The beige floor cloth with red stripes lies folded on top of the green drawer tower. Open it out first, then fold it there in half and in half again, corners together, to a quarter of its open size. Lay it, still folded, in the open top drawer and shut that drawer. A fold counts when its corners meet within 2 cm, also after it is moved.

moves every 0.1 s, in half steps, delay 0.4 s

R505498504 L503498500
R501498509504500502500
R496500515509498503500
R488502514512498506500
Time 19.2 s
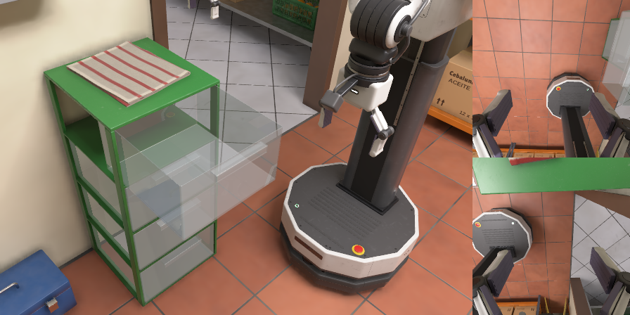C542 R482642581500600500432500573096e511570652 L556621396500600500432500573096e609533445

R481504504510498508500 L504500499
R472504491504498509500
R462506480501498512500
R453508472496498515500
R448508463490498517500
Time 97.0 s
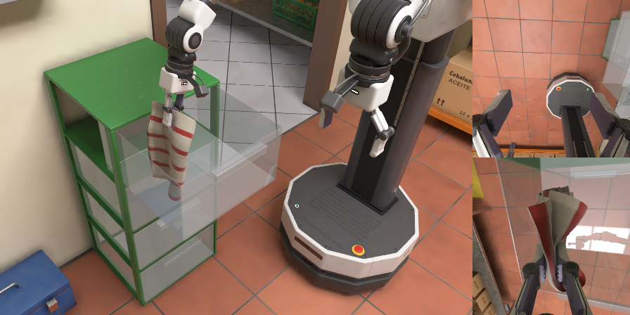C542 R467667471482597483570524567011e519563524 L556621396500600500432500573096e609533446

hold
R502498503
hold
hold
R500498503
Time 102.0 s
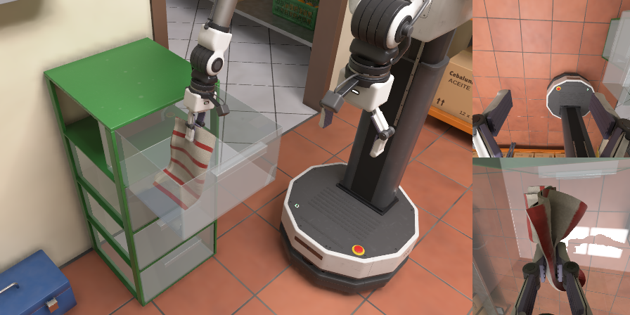C542 R482692486484597484571523567011e518570523 L556621396500600500432500573096e609533446

R529564528507500493500
R526564523505500494500
R521560520505500494500
R518558519504500495500
R515552514
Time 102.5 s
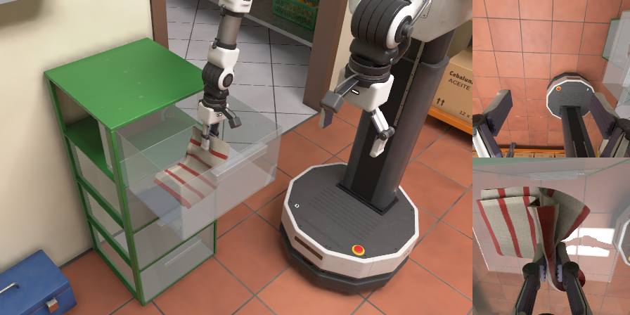C542 R491708495490599491572514568011e518581522 L556621396500600500432500573096e609533446

R512544511502500499500
R506524505
R503508505
R501500502
hold
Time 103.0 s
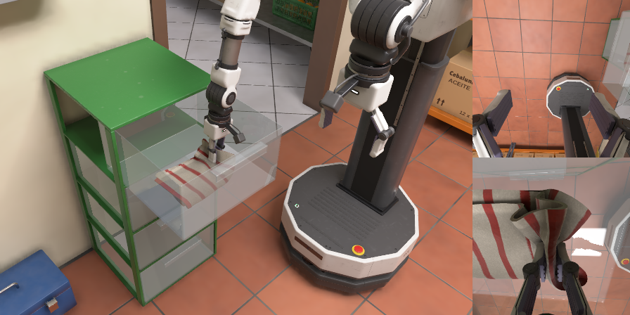C542 R495723499494600494572509569011e518594523 L556621396500600500432500573096e609533446

R501500502
hold
R506500505502500499500
R514500512502500496500
R516502516505500494513
R516502516505502494500
R516502516505502494531
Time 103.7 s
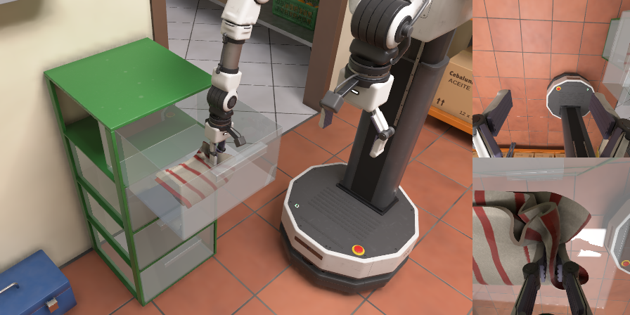C542 R496724499494600494572509569011e518596523 L556621396500600500432500573096e609533446

R515500514505500494500
R514492512505500494519
R512476511505500494500
R506452505504500495500
R499430498505500497500
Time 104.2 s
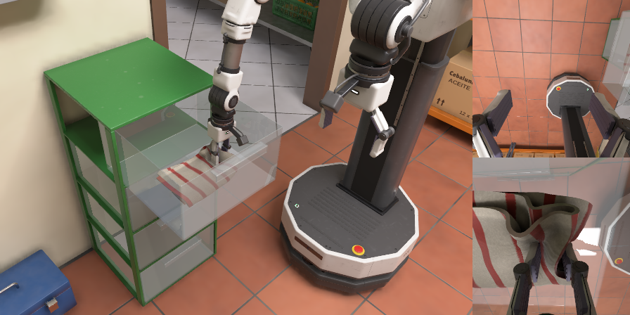C542 R499724503498600498573503568043e518595523 L556621396500600500432500573096e609533446

R485416486505500497490
R473412475503500498493
R464418466500500497490
R460424464
R464434466500500500493
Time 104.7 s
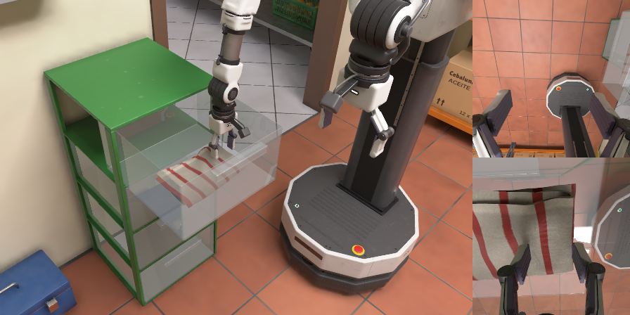C542 R500716504502600501573498569056e518587522 L556621396500600500432500573096e609533446

R473448475
R484466484
R493484493
hold
hold
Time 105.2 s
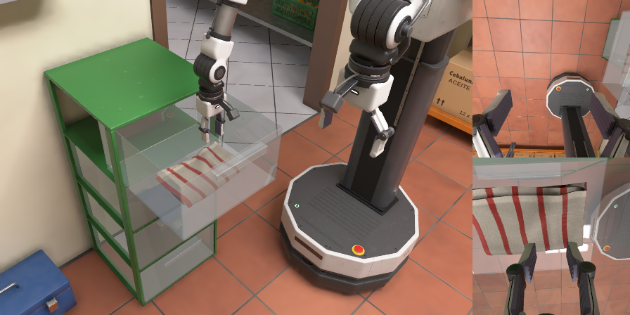C542 R492696496503600502573496569040e518573523 L556621396500600500432500573096e609533446

hold
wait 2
R501502502 L502502503
R501512502e498524501 L502514503e497526495
R501528502e498540501 L501530502e497544495
R501544502e497554500 L501546502e495556493
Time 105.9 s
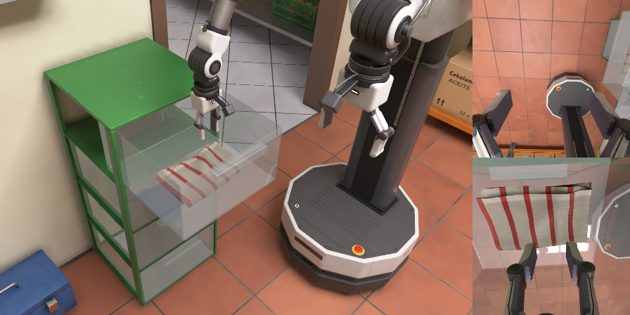C542 R489692493503600503573496569040e518571523 L556621396500600500432500573096e609533446

R501552502e497562500 L501552502e494558495
R501550502e497560500 L502550503e494556495
R501542502e499552498 L504542502e497554495
R501540502e500552500 L504540502e497554495
R504542502e500554500 L502542503e497556495
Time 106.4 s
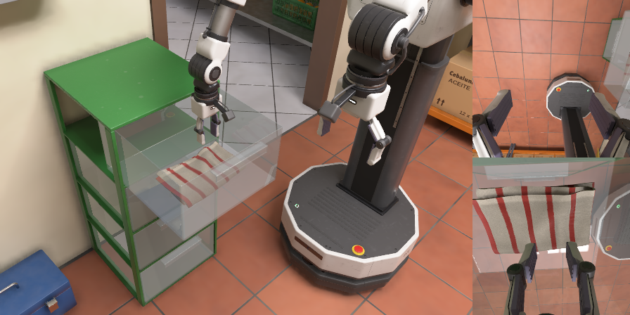C542 R489699493503600503573496569040e518579523 L556628396500600500432500573096e608541445

R503542500e500554500 L501542502e495556496
R501536502e500548500 L501536502e498552497
R501522502e500534500 L501522502e499542498
R501506502
hold
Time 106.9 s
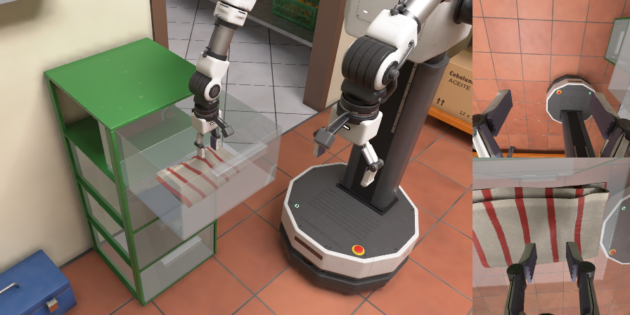C542 R489711493503600503573496569040e518591523 L556641396500600500432500573096e608553445

hold
hold
hold
L506510491493504497500
L512522482488508494500
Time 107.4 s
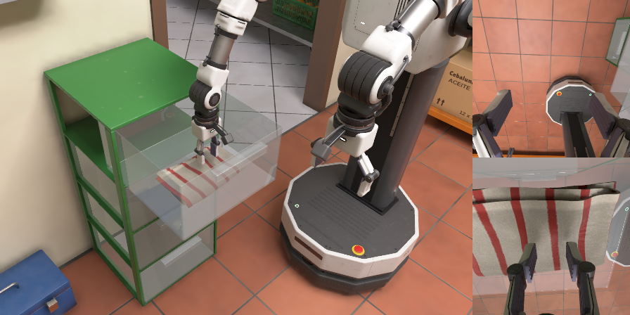C542 R489715493503600502573496569040e518594523 L556644396500600500432500573096e609557446

L508542477486512490500
L500564478486514490500
L489592481487516492500
L483612485488516494500
L479624490486516498500
